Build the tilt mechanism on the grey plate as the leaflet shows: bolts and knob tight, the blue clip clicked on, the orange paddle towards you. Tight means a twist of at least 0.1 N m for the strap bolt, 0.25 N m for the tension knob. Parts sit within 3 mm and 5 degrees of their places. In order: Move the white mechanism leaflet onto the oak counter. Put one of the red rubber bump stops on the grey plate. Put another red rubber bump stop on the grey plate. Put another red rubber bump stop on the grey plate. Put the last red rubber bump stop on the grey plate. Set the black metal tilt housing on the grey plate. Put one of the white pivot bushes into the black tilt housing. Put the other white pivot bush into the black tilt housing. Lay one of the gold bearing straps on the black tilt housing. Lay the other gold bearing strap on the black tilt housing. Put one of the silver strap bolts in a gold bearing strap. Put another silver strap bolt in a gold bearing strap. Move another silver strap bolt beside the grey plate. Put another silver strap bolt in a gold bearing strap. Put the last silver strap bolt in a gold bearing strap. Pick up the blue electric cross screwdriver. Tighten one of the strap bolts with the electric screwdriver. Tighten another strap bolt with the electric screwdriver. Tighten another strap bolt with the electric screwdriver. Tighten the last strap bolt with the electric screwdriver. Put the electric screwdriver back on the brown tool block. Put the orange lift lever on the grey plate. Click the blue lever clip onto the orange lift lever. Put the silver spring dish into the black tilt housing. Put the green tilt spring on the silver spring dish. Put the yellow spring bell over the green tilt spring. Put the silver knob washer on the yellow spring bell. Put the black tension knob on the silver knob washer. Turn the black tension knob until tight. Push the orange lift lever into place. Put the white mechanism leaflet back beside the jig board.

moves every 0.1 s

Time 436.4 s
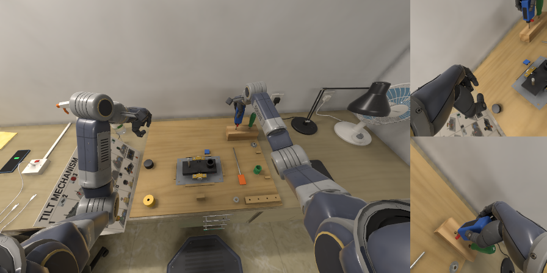C550 R548637408515599502475502597032t531524623i519574625m504569625r488564621l472568609e567601308 L442609350500600500480500402010t518471607i517435608m507456574r490460566l478461559e423618278 E496550

R500513499
R499505499
hold
hold
hold
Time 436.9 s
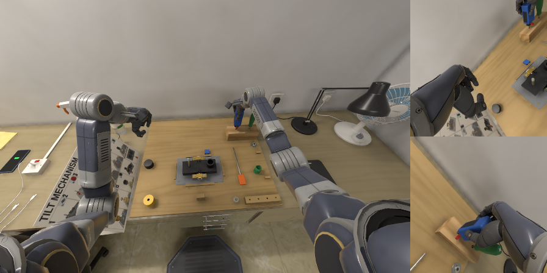C550 R548641408515599502475502597032t531524623i518574625m504569625r488564621l472568609e566602307 L442609350500600500480500402010t518471607i517435608m507456574r490460566l478461559e423618279 E496550

R500500499t495518496i501489498m500495499r500498499
Rt500501500i500499500m500499500r500499500
Rt500499500i500502500m500502500r500502500l500502500
Rt500498500i500503500m500503500r500503500l500503500
R501500498t499497500i500504500m500504500r500505500l500505500
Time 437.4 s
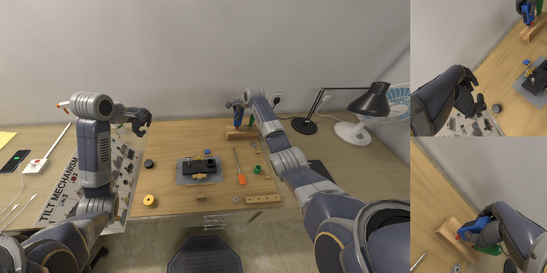C550 R548641408515599502475502597037t532522624i518576625m503571626r488565621l472570609e566602307 L442609350500600500480500402010t518471607i517435608m507456574r490460566l478461559e423618279 E496550

Rt495491500i500507500m500508500r500512501l500510500
Rt490484501i501515500m500515500r500520501l500518500
Rt488487501i502511500
Rt490492501i502504500r500511500l501507500
Rt493498500m501503500
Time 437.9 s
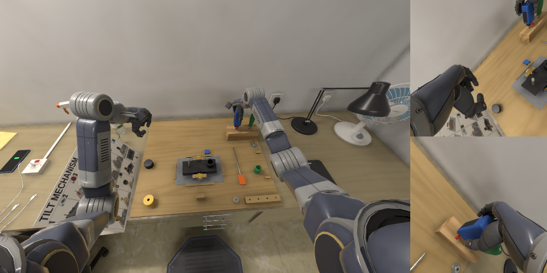C550 R548641408515599502475502597067t519506625i520589625m503586626r488586622l472589609e566602307 L442609350500600500480500402010t518471607i517435608m507456574r490460566l478461559e423618279 E496550

Ri501498500l500501500
hold
hold
R500498499
R500494499t499500500
R500487499e504493504
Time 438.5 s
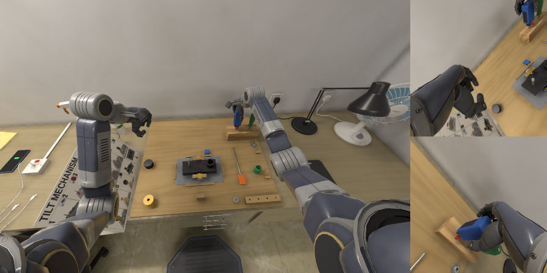C550 R548640408515599502475501597067t515506625i521588625m504587626r488588622l472590609e566602307 L442609350500600500480500402010t518471607i517435608m507456574r490460566l478461559e423618279 E496550

R500476498
R500465497500499500500
R501458492500495501500
R501458485499490501500
R502462478499486501500
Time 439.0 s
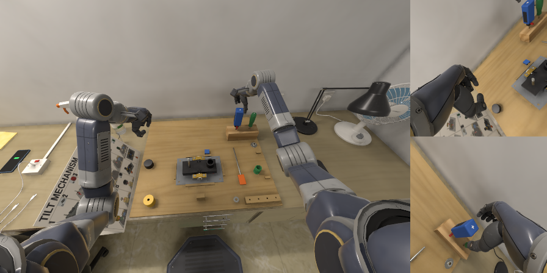C550 R548620404514599504465501594067t515506625i521588625m504587626r488588622l472590609e571597309 L442609350501600500480500402010t518471607i517435608m507456574r490460566l478461559e423618279 E496550

R503469473500483502500
R503485469499482503500
R502505467499482502500
R502521466499481502500
R502529466498481502500
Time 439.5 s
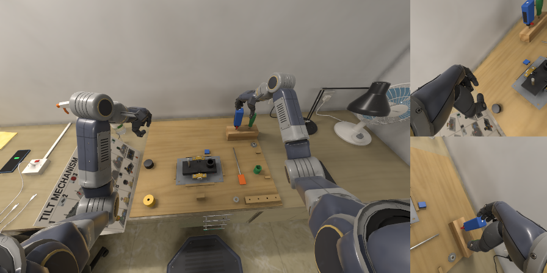C550 R549620388508599507435500576067t515506625i521588625m504587626r488588622l472590609e577605301 L442609350501600500480500402010t518471607i517435608m507456574r490460566l478461559e423618279 E496550

R503532465498481502500
R503533465498481502500
R502532465498481502500
R502532465498482502500
R502532466498482502500
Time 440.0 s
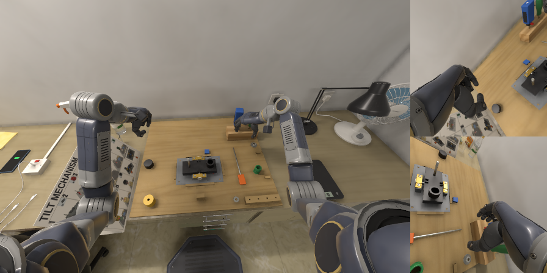C550 R550638369502600506413499549067t515506625i521588625m504587626r488588622l472590609e578617288 L442609350500600500480500402010t518471607i517435608m507456574r490460566l478461559e423618279 E496550

R502532466498481502500e503512480
R502532466498481501500
R503532466498482501500
R502531466498482501500
R502531466498481501500
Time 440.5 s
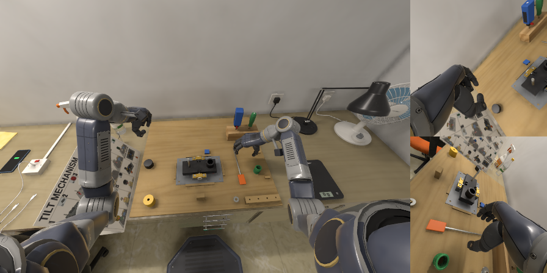C550 R551655351498600503401498516067t515506625i521588625m504587626r488588622l472590609e578623276 L442609350500600500480500402010t518471607i517435608m507456574r490460566l478461559e423618279 E496550

R502531467498482501500
R502531470498484501500
R502527477498488500500
R501520486499492500500
R500511493
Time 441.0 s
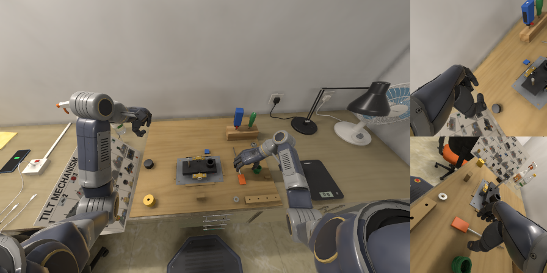C550 R552669339496600500400496493067t515506625i521588625m504587626r488588622l472590609e576627270 L442609350500600500480500402010t518471607i517435608m507456574r490460566l478461559e423618279 E496550

hold
R500500499
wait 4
Rt500498500i499503500m500495498r499499500
Rt500493500i497509500m500480490r500484496l501493502
Rt500486499i496514499m501461470r501460479l504468497
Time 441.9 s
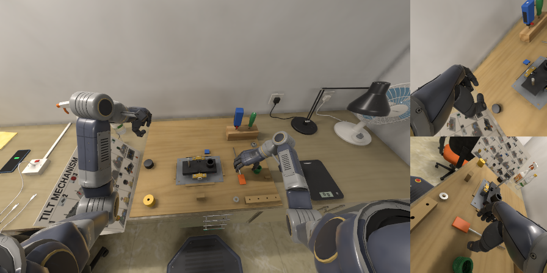C550 R552670339496600500400496493067t515504625i520591626m504579622r488584621l472588609e576627270 L442609350500600500480500402010t518471607i517435608m507456574r490460566l478461559e423618279 E496550

Rt500484498i495514498m502464456r502457459l507450476
Rm502480462r502472451l505460455
Rl502484456
Rm500499493l499501477
Rr500501497l500501492
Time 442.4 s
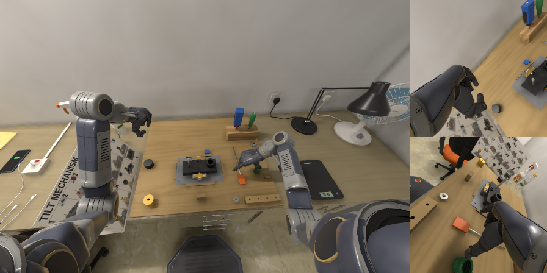C550 R552670339496600500400496493072t515488623i515605624m506544576r490540567l478539563e576627270 L442609350500600500480500402010t518471607i517435608m507456574r490460566l478461559e423618279 E496550

Rr500500499l500501497
Rr500500499
Rl501500499
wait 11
Rt500509502i500490502
Rt500516501i500483499
Rt500516498i500484497
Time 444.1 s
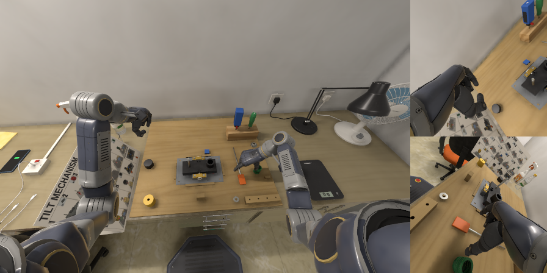C550 R552670339496600500400496493058t515496625i515595625m506543575r490540566l479539560e576627270 L442609350500600500480500402010t518471607i517435608m507456574r490460566l478461559e423618279 E496550

Rt500511494i500488489
Rt500510487i501488484
Rt501510485i501491487
Rt500505491i500497493
Rt500504495i499502500
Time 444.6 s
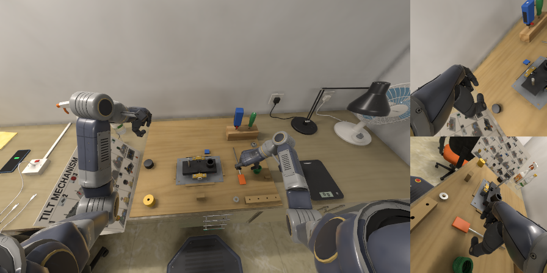C550 R552670339496600500400496493031t516515609i516577608m506543575r490540566l479539560e576627270 L442609350500600500480500402010t518471607i517435608m507456574r490460566l478461559e423618279 E496550

Rt500505498i500496499m500500498r500500499l500500499
Rt500503498i500498500m500500499r500501500
Rt500502500i500497499r500500499
Rt501500499i500501500m500500501r500500501
R499501499
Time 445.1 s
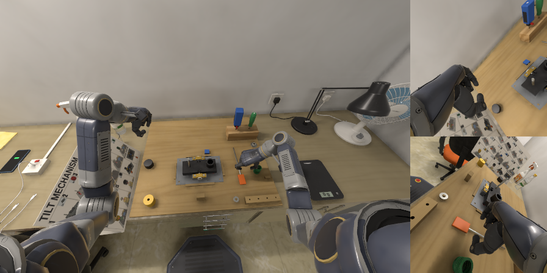C550 R552670339496600500400496493026t516518607i516575607m506543574r490540566l479539559e576627270 L442609350500600500480500402010t518471607i517435608m507456574r490460566l478461559e423618279 E496550

R498508498500499500500
R496516498
R494521498500499500500
R494524497500499500500
R494524497
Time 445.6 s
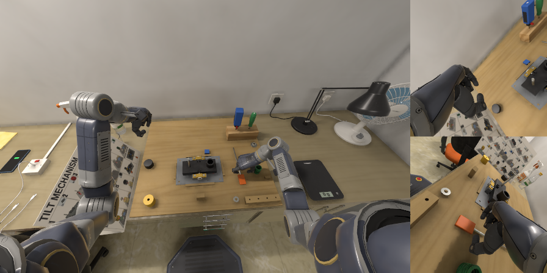C550 R550680338496600499400496491027t517518606i516576607m506543574r490540566l479539559e575627269 L442609350500600500480500402010t518471607i517435608m507456574r490460566l478461559e423618279 E496550

R495523497500499500500
R497519498
R499514499
R500507499
hold
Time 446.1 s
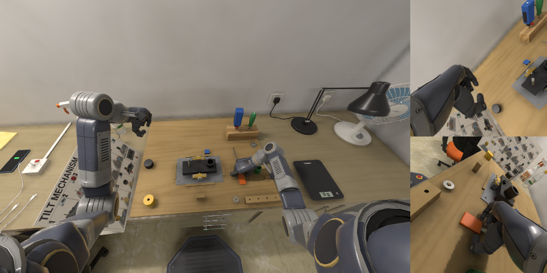C550 R549688338496600499401496491027t517518606i516576607m506543574r490540566l479539559e573628270 L442609350500600500480500402010t518471607i517435608m507456574r490460566l478461559e423618279 E496550

hold
hold
Rt499499501
hold
Rt500504500i501495500
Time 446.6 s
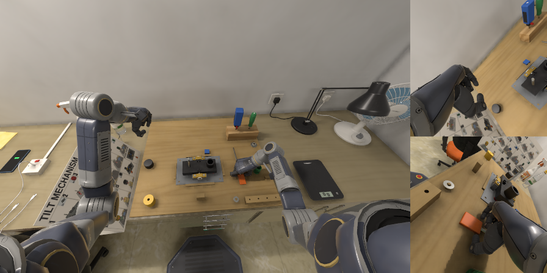C550 R549688338497600499400496491027t517518606i516576607m506543574r490540566l479539559e573628270 L442609350500600500480500402010t518471607i517435608m507456574r490460566l478461559e423618279 E496550

Rt500505500
Ri500495500
Ri500495500
Ri500495500
Rt500499500i501495500
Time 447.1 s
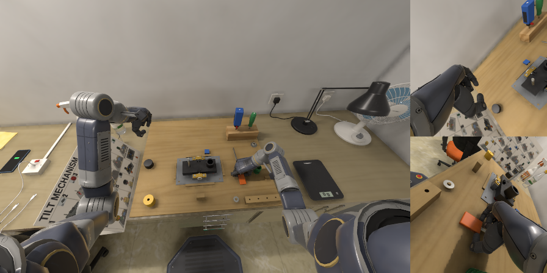C550 R549688338497600500400497491020t517521606i517568608m506543574r490540566l479539559e573628270 L442609350500600500480500402010t518471607i517435608m507456574r490460566l478461559e423618279 E496550

Rt500501500i501498499m500500499r500500499
Rt500507498i501494497m500500497r500500497l500500498
Rt501513497i502490495
Ri502489495m500500497r500500497l501500497
Rt501514496i502486494m500500497r500500497
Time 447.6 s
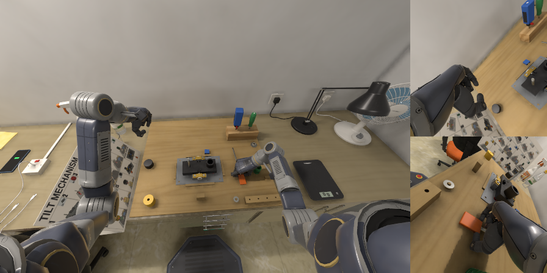C550 R549688338497600500400496491018t517523606i518568607m506544571r490540563l479539557e573628270 L442609350500600500480500402010t518471607i517435608m507456574r490460566l478461559e423618279 E496550

Rm500500497r500500497l501501498
Rt501514495i502485494m500500497r500500497l501501498
Rm500500497r500500497l500500498
Rm500500497l500500498
Rm500500497r500501497l500500498
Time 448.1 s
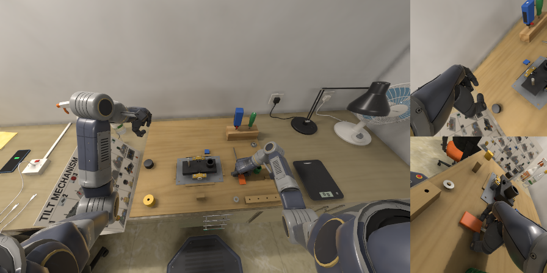C550 R549688338497600500400496491018t517523607i517568608m506544566r490540559l479540553e573628270 L442609350500600500480500402010t518471607i517435608m507456574r490460566l478461559e423618279 E496550

hold
Rm500501498l500501498
hold
Rm500501498r499501499
R499498498
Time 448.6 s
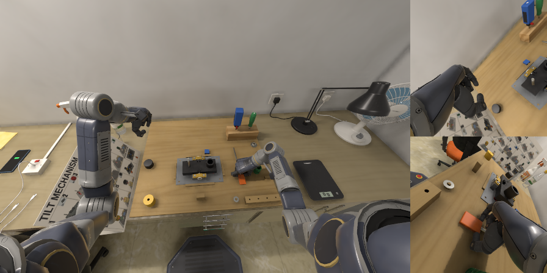C550 R549688338496600500400496491018t517523607i517568608m506545563r490541557l479541551e573628270 L442609350500600500480500402010t518471607i517435608m507456574r490460566l478461559e423618279 E496550

R499493498
R497485498r500502499l500501500
R493477496
R483473490
R471472484
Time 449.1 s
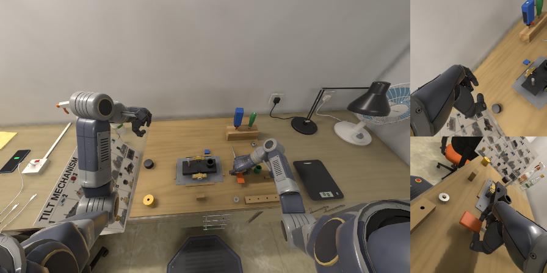C550 R543678335496600499400496491018t517523607i517568608m506545562r490543556l478542551e572629267 L442609350500600500480500402010t518471607i517435608m507456574r490460566l478461559e423618279 E496550

R462474480
R458474478e489506485
R457474477
R458474478500501500500
R458475478
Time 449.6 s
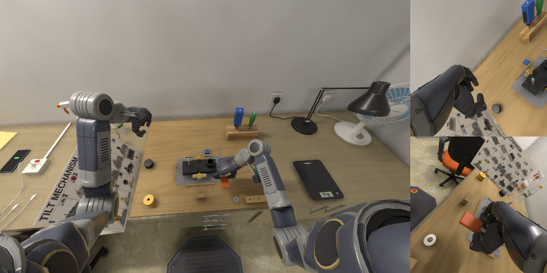C550 R521664324497600500400497492018t517523607i517568608m506545562r490543556l478542551e565632259 L442609350500600500480500402010t518471607i517435608m507456574r490460566l478461559e423618279 E496550

R458475478
R460482478
R463495480
R467512482
R472528485
